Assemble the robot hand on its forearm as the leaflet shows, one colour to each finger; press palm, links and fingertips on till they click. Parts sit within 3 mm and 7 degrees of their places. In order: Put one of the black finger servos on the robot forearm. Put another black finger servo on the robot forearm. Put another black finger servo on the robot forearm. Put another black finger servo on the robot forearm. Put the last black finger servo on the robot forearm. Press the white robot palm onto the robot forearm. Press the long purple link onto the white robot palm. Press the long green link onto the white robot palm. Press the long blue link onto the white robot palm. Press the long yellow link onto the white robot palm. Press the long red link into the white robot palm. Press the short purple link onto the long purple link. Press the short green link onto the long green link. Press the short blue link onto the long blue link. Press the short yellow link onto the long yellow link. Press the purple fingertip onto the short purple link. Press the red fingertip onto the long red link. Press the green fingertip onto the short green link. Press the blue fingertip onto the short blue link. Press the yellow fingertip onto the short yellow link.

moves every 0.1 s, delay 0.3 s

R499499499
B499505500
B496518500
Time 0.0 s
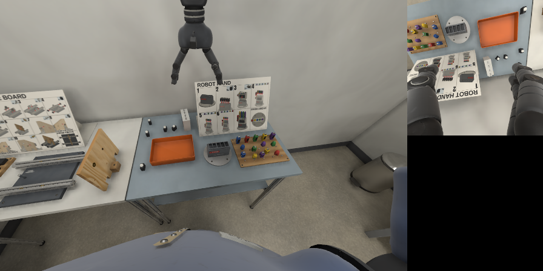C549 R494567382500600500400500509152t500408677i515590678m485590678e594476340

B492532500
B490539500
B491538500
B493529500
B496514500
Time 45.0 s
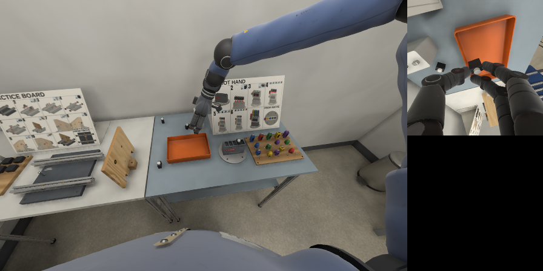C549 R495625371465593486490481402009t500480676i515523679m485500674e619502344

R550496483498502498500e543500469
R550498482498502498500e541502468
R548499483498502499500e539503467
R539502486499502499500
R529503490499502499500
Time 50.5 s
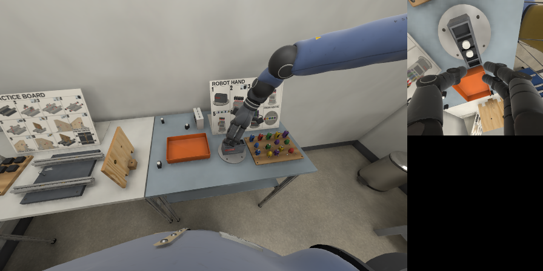C549 R528625355465593488482481404034t500471676i515527678m485527678e651503321

R448500487e462501528
R448501487500499501500e460503528
R448502487500499501500e458504527
R448503487501499501500e456505525
R448504487501499501500e455504523
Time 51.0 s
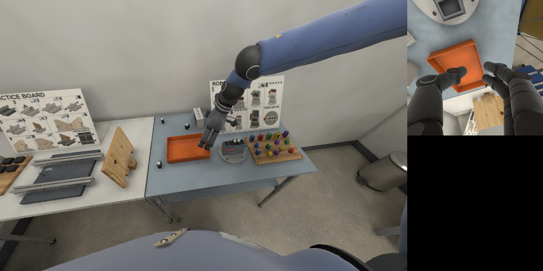C549 R497625348465593489484482403034t500471676i515527678m485527678e625500340

R448504487e454505522
R449504486501499501500e452507520
R449505486e452508518
R450506486501499501500e453509516
R453507486e455509514
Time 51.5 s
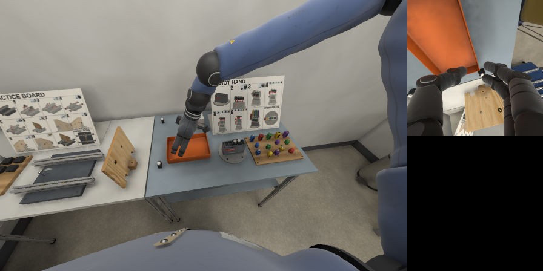C549 R471627342465593489485483403034t500471676i515527678m485527678e603500351

R463508489501499501500e464510510
R475508492e477510507
R486506496e489509505
R494502498e496504502
Re501503501
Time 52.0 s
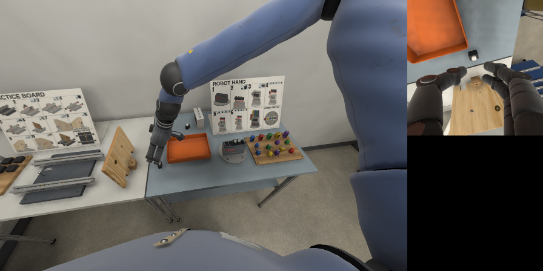C549 R447632335465593489488484402034t500471676i515527678m485527678e574504360

hold
hold
R500505499500502500500
R500511499500504500500
R500515499500504500500
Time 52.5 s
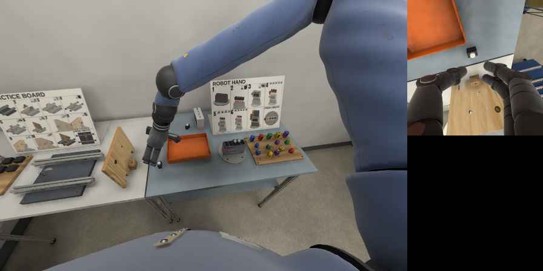C549 R445633335464593490488484402034t500471676i515527678m485527678e572505360

R501517500500504500500
R500518500e499513505
R499517499
R499513499
R500510498
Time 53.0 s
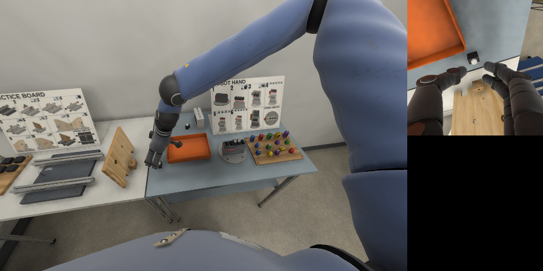C549 R446642335463593491481484403034t500471676i515527678m485527678e572512362

R500507499
R499504499
hold
hold
Rt500503500i500496500m500496500
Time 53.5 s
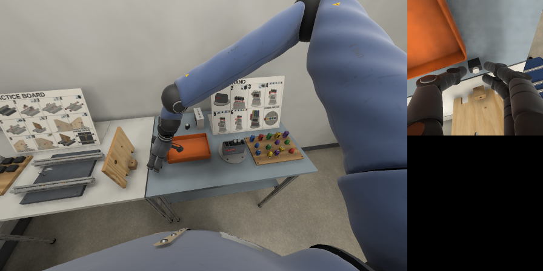C549 R446647335463593492481484403034t500471676i515527678m485527678e571516364

Rt500504500i500495500
Rt500504500i500495500m500496500
Rt500504500i500495500m500496500
Rt500504500i500495500m500496500
Rt500501500i500499500m500496500
Rt500499500m500496500
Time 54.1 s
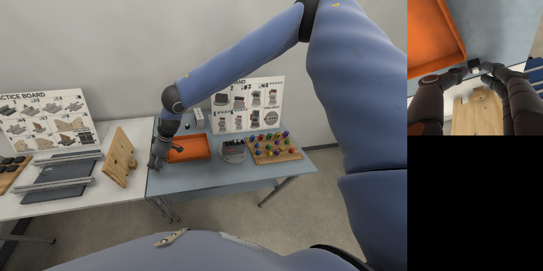C549 R446647335463593492481484403025t500475676i515522678m485523678e571516364

Ri500500499m500496500
Rm500496500
Rm500496500
Rm500496500
Rm500496500
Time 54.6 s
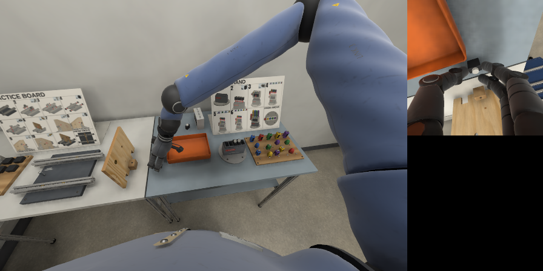C549 R446647335463593492481484403022t500475677i515522678m485517678e571516364

Rm500495500
Rm500495500
Rm500495500
Rt500502500i500499500m500499500
Rt500507498i500495499m500497498
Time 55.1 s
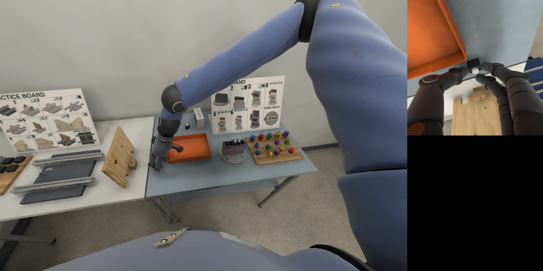C549 R446647335463593492481484403019t500475677i515522678m485511678e571516364

Rt500512496i500491497m500494496
Rt500513495i500490496m500493496
Ri500488496m500494497
Rt500510497i500487496m500496499
Rt500509497i500486496m500498500
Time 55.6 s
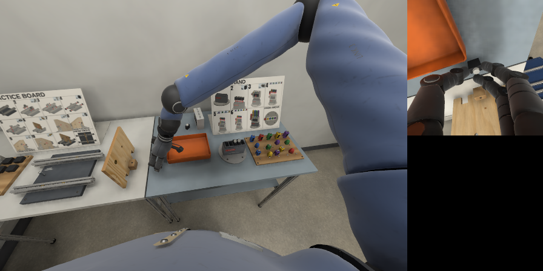C549 R446647335463593492481484403012t500479676i515522678m485505675e571516364

hold
R499496499i500485495
R499492499
R499486500
R499482500
R499482499e505486495
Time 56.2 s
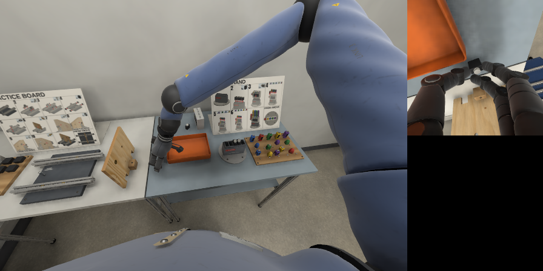C549 R446646334463593492482484403009t500480675i515523678m485500674e571515363

R499483499
R499486499
R499491499
R499496500
hold
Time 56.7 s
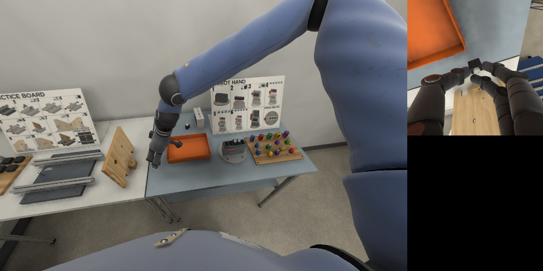C549 R446637335463593492481484403009t500480675i515523678m485500674e573508361

hold
R499499499
R500498499
R505494501
R512489502
R525487505499500500500
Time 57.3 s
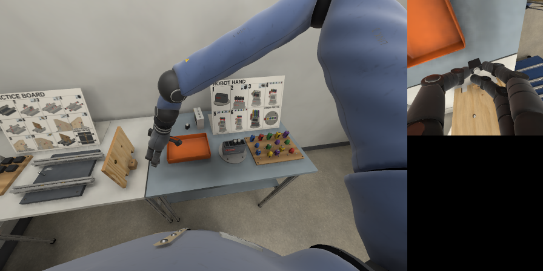C549 R446636335463593492481484403009t500480675i515523678m485500674e573507361

R537487508e544492489
R545488511499500499500e549490485
R548489511499500499500e551492483
R549491511498500499500e553496481
R549491512e552497479
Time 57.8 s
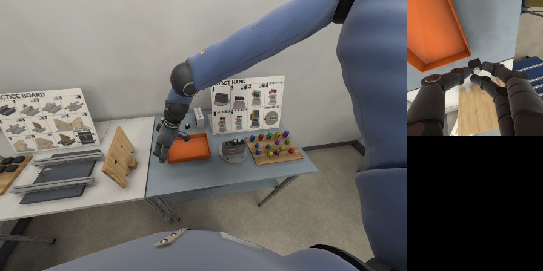C549 R460630338463592491481483403009t500480675i515523678m485500674e592503355

R549493512e550498477
R550493512499500499500t500508498i500484495m500499500e549499475
R550495511e547499473
R550495512499500498500
R551495512t500510497m500499500
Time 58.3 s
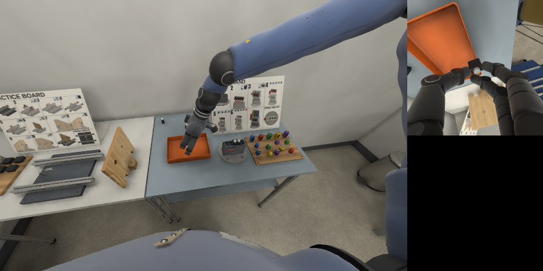C549 R485626344463592490481482404009t500480675i515523678m485500674e615501346

R550496512499499499500
R549498512499499499500e535503472
R547499512499500498500t500511496i500484494m500499500e529500474
R538501509499500498500e523503480
R528504507e517505486
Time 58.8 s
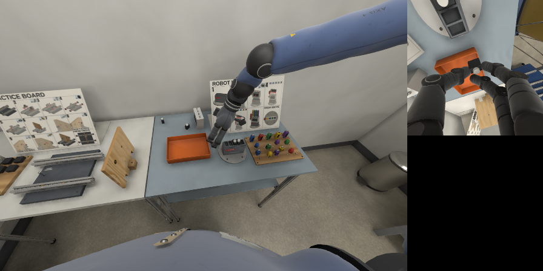C549 R513623351464593488481480404009t500479676i515522678m485499674e640502330

R516505504499500499500
R508505502
hold
hold
hold
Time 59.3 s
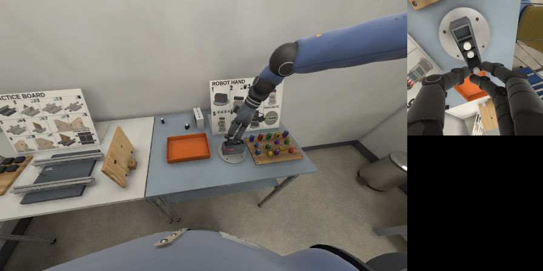C549 R532625356465592485481478404008t500479676i515522678m485498674e652503320

R499499499501500499500
R499500499503501499500
R498500499503501499500
R498500498
R499501499
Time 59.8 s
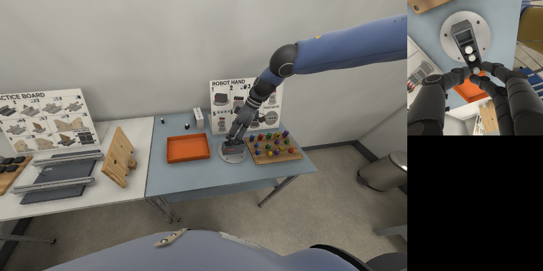C549 R533626356466593486481479404008t500479676i515522678m485498674e652503320

R499502499
R499502499
R499501499
R499501499
R499502499
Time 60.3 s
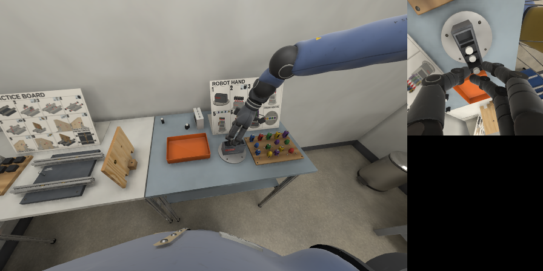C549 R533627356466593488480481404008t500479676i515522678m485498674e652504321

R499503499
R499503499
R499503499
R499503499
R499503500
